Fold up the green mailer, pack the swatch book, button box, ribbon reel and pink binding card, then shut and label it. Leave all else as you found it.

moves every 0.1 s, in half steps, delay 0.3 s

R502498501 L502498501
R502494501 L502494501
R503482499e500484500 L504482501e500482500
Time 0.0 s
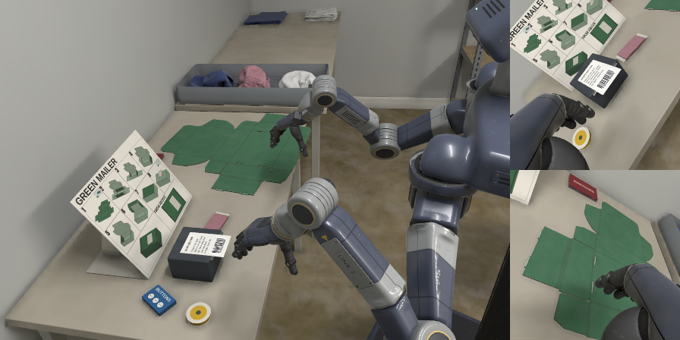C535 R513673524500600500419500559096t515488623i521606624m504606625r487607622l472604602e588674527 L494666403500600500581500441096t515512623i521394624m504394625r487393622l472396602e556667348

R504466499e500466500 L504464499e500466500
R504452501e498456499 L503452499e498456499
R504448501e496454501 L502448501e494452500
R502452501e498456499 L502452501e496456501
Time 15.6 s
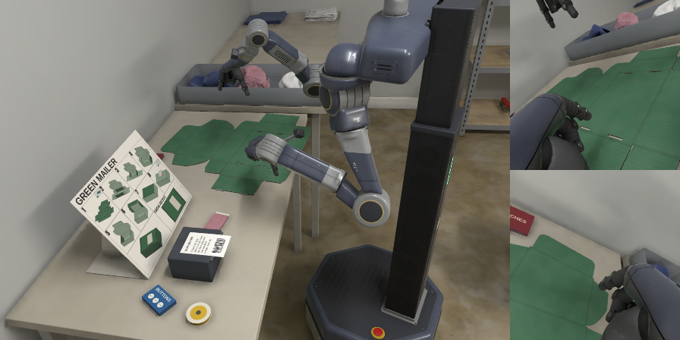C535 R468650593500600500415500552072t515488623i515605624m506543575r490540566l478539560e544651603 L498687538515589543545532417072t515512623i515395624m506456575r490460567l478461560e563681460

L523472563510514495500e481516557
L518468559509514499500e473514554
L515464556508514503500e468512551
L511464550506514506500e462510544
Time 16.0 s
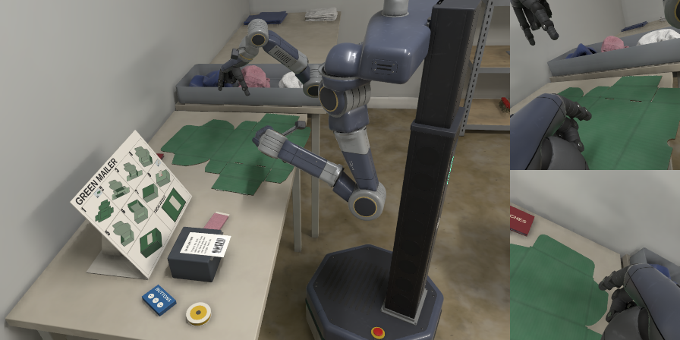C535 R468650593500600500415500552072t515488623i515605624m506543575r490540566l478539560e544651603 L505682553525583549540538416072t515512623i515395624m506456575r490460567l478461560e561685473

L507466542504514508500
L503470535501514511500
L501474530498514512500e449502527
L499480523494514513500e443500519
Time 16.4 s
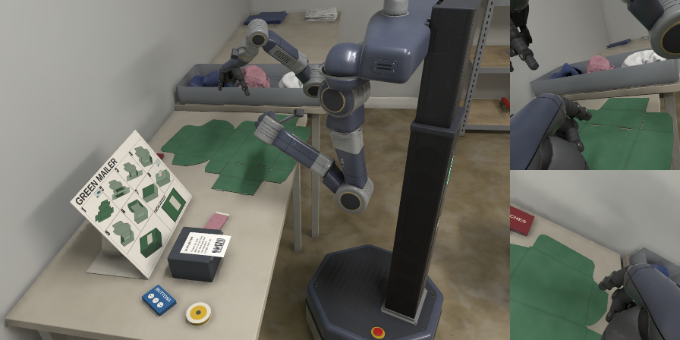C535 R468650593500600500415500552072t515488623i515605624m506543575r490540566l478539560e544652603 L507675564528582550529542414072t515512623i515395624m506456575r490460567l478461560e552687483

L493488515490512516500e441496512
L495494509488512517500e444494504
L491498503486508516500e446492499
L489504496484508516500e447490495
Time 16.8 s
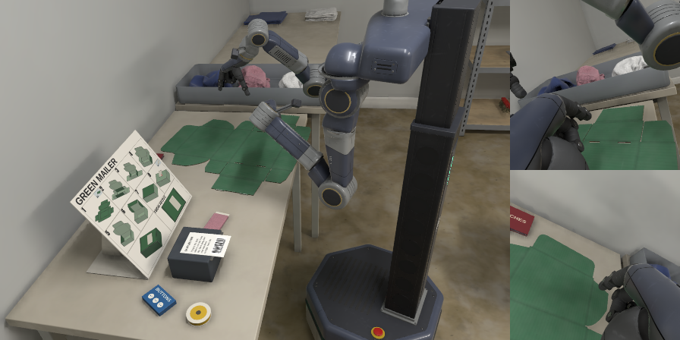C535 R468650593500600500415500552072t515488623i515605624m506543575r490540566l478539560e544652603 L505671569524587543515541410072t515512623i515395624m506456575r490460567l478461560e541687487

L488510492482506515500e449490489
L485514487480504514500e452488486
L485518482481504513500e457486483
L486520480482504511500e462486481
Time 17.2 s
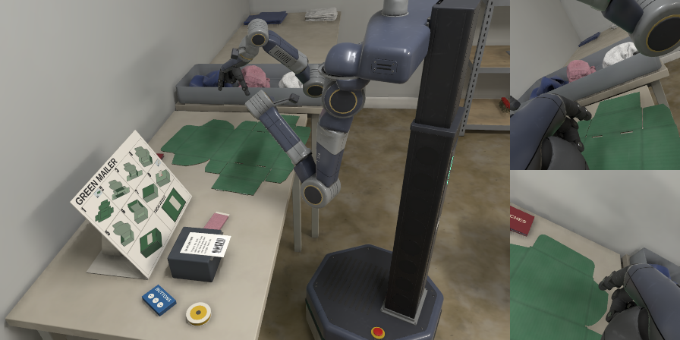C535 R468650593500600500415500552072t515488623i515605624m506543575r490540566l478539560e544652603 L503672569516593532506532405072t515512623i515395624m506456575r490460567l478461560e529685486

L486520478482504511500e465486480
L486520478482502511500e468486481
L488518479482500509500e472488482
L490516480485500506500e476488483
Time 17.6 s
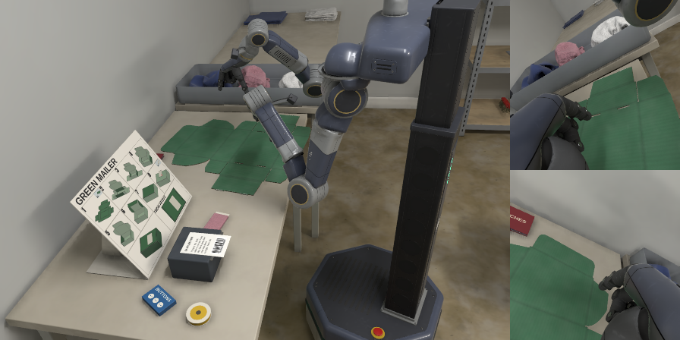C535 R468650593500600500415500552072t515488623i515605624m506543575r490540566l478539560e544652603 L498677563507599516500516401072t515512623i515395624m506456575r490460567l478461560e521682481

L491514482488502504500e482490484
L495512484490500505500e485492487
L496510488492500504500e489494490
L498506493495500503500e491496495
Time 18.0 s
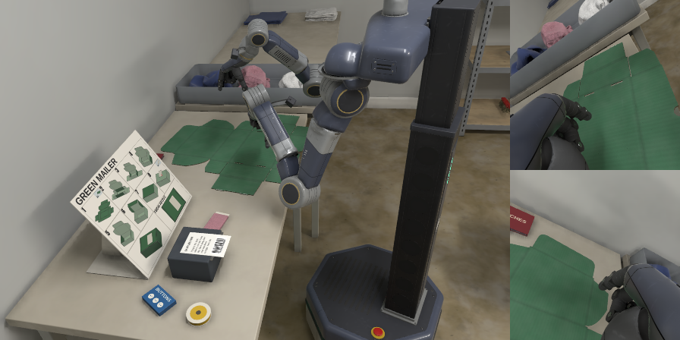C535 R468650593500600500415500552072t515488623i515605624m506543575r490540566l478539560e544652603 L495681559502600504499504400072t515512623i515395624m506456575r490460567l478461560e516680477

hold
L503498499
L503498499
hold
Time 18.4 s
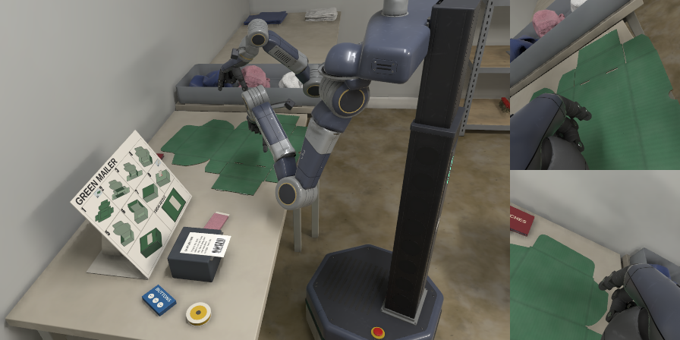C535 R468650593500600500415500552072t515488623i515605624m506543575r490540566l478539560e544652603 L494683557500600500499500400072t515512623i515395624m506456575r490460567l478461560e515679476

hold
hold
hold
L504498501
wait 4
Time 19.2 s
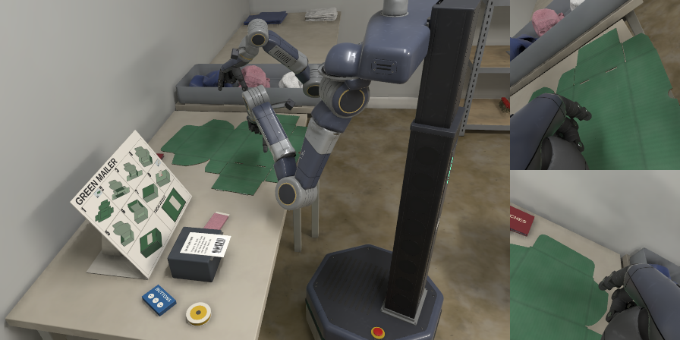C535 R468650593500600500415500552072t515488623i515605624m506543575r490540566l478539560e544652603 L494683557500600500499500400072t515512623i515395624m506456575r490460567l478461560e515679476

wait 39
R526508505506486502500t500505502i500489502 Lt500495501i500504501
R550518508509472503500t500512502i500483502 Lt500493502i500511503m500500499r500500499
R559524512511466504500t500511501i500485501 Lt500498501i500503501m500500499
R561524512512466502500t500511500i500489500 Lt500499500m501500500
R560524510512466502500t500509500i500491500 Lm500500501
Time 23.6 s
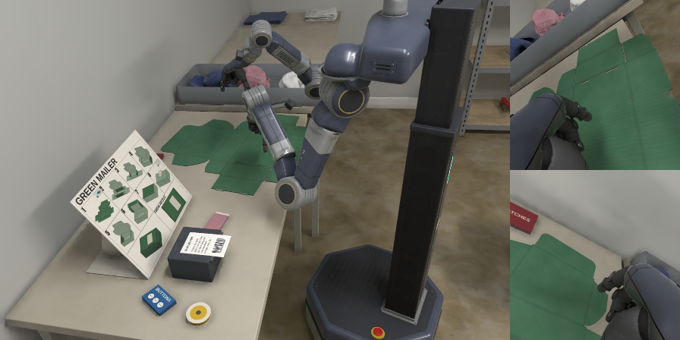C535 R475653595498600505408496539056t515496625i515591626m506543575r490540566l478539560e548656605 L494683557500600500499500400063t515507624i515402626m506456574r490460566l478461560e515679476

R559524507512466502500t500511500i500496500 Lt500499500
R559524505512468502500t500502500i500500499
R561524506511468504500t500508500i501491499m500500498r500500499l500500499
R563522508512466502500t500501500i500498500m500500499r500500501l501500500
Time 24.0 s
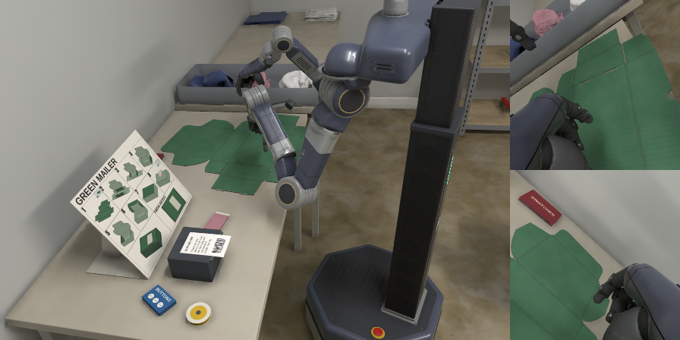C535 R486658597494599513402492517040t515507625i515582626m506543575r490540566l478539560e562667609 L494683557500600500499500400064t515507624i515399625m506456575r490460566l478461559e515679476

R559522512512466502500t500502500r500500501
R556524510512466502500t500504499i500497500r499500500
R555528506512468502500t500502499i500501500m500500501
R554528501512468502500t500501500
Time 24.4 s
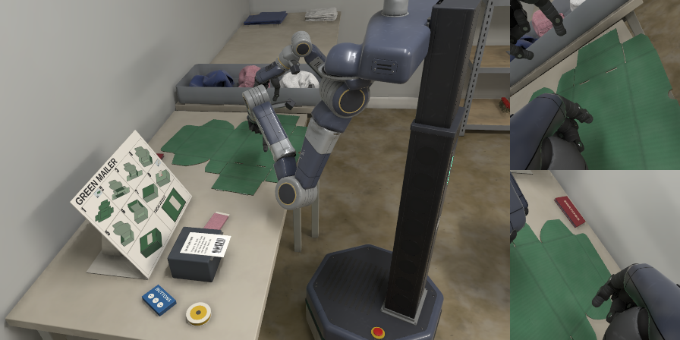C535 R499663599487597520401489490035t515511625i515579625m506543573r490540566l479539560e577676607 L494682557500600500499500400064t515507624i515399625m506456575r490460566l478461559e515679476

R553528499512466502500 L501500504
R552530496512466502500r501500500 L494504538499506502500
R553532494512466502500 L485506575501510504500
R551534492512466502500 L484508592500510506500
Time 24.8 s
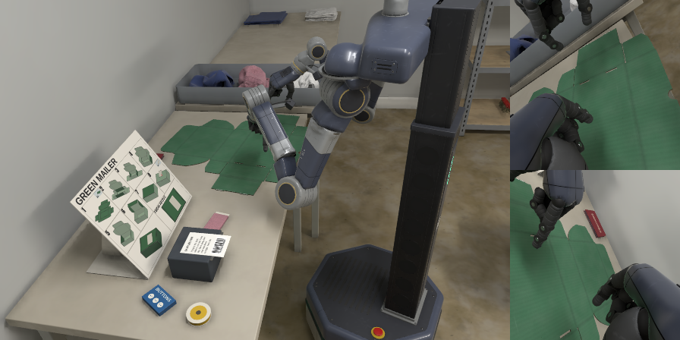C535 R511669600480595525407489464033t515513624i515580625m506543574r490540566l479539560e592683599 L494683557500600500499500400064t515507624i515399625m506456575r490460566l478461559e514679476

R549534491512468502500 L486510592502510507500
R548534489514468503500 L487512589502510507500
R549538485514466503500 L484514585502510507500
R549538481512466502500 L485516582503510505500
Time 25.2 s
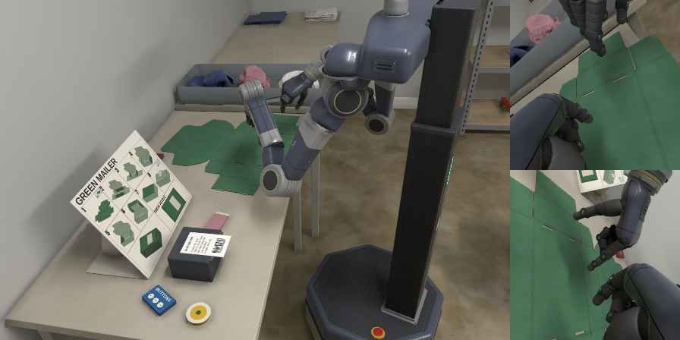C535 R522677599471592527420491441033t515513625i515580625m506543574r491540566l479539560e603687583 L490685576496600499491499400064t515507624i515399625m506456575r490460566l478461559e502672486

R546538482512466502500 L488522574503510505500
R546540484514466503500 L492540556503506505500
R546540484512468502500 L497558535503504503500
R542542482510470501500 L499564515
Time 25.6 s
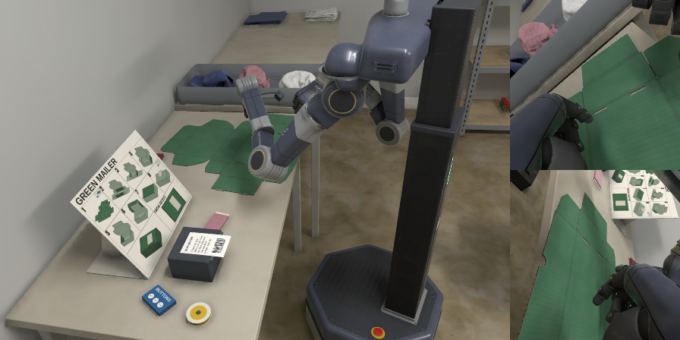C535 R533686595460588526440497420033t515513625i515580625m506543574r491540566l479539560e607686563 L487690595492600500483499401064t515507624i515399625m506456575r490460566l478461559e496666498

R535546484510476501500e502480444 L499560502e513514492
R520558484506484502500 L501548498
R508564484502492501500 L501534498
R502540488503496499500 L503520499
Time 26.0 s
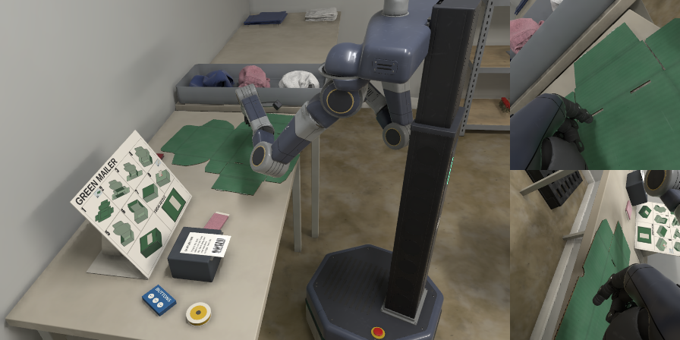C535 R540695592454585524457502410033t515513625i515580625m506543574r491540566l479539560e609681548 L486702599491600501482499402064t515507624i515399625m506456575r490460566l478461559e498668500

R501512496 L503520497497500501500
Li501499500
hold
Li501498500
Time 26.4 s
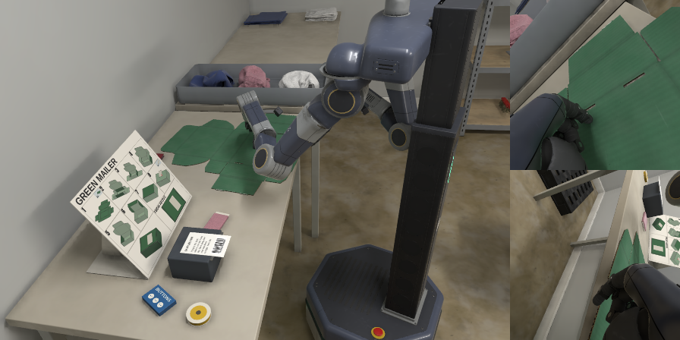C535 R541704589452585524460504408033t515513625i515580625m506543574r491540566l479539560e610678542 L486705599490599502482500402065t514509624i514400625m506456575r490460566l478461559e499669499

Lt501498501
Lt502498501
R499498502 Li502497499
Lt502497501
Lt501496501i501500500m500500499
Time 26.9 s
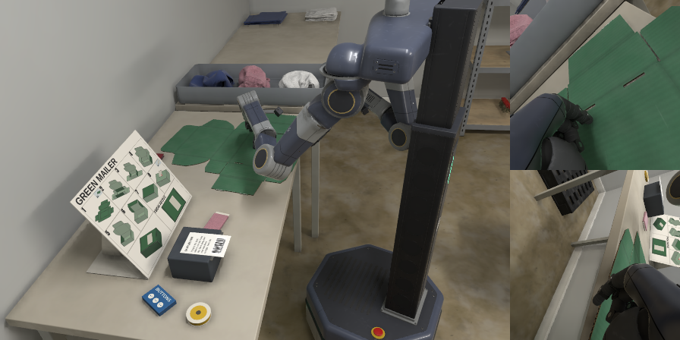C535 R541704589453585524460504408033t515513625i515580625m506543574r491540566l479539560e610679542 L486705599490599502482500402065t514508624i514400626m506456575r490460566l478461559e499669499

Lt501491502i501505501m500500497r500500498l501500498
Lt501486503i501511502r500500497
R492508504499500502500 Lm500500497l501499497
R482522509502500507500 Lt501487503i501508502m500500497r500500497
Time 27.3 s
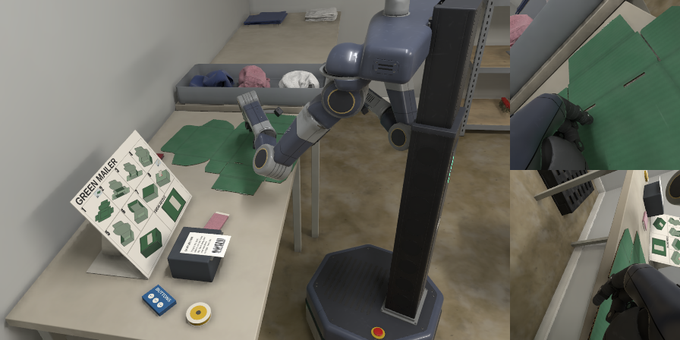C535 R541703589453585524460504408033t515513625i515580625m506543574r491540566l479539560e610679542 L486705599490599502482500402065t514509624i515401626m506456573r490460565l478461559e499669499

R475528511502500507500 Lm500500497r500500497l501500498
R473522510503500505500 Lt501487503i501509502m500500497r500500497l500500498
R476508509 Lt501487503m500500497r500500497l500500498
R483494507501500503500 Lm500500497r500499497l500500498
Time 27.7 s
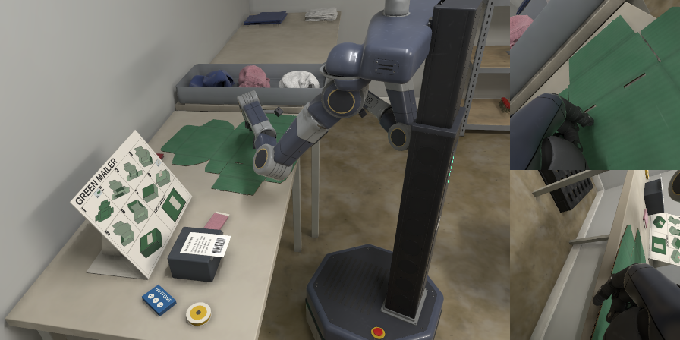C535 R537708591450583525460503408033t515513625i515580625m506543574r491540566l479539560e610679543 L486705599490599503482501402062t514507625i515403626m506456569r490460561l479460555e500669499

R490480505501500504500 Lm500500497r500499497l500499498
R495470503502500507500t498500500 Lm500500497l500499498
R493464502502500507500
R491458501503500505500i498500500 Lm500499498r500499499l500499499
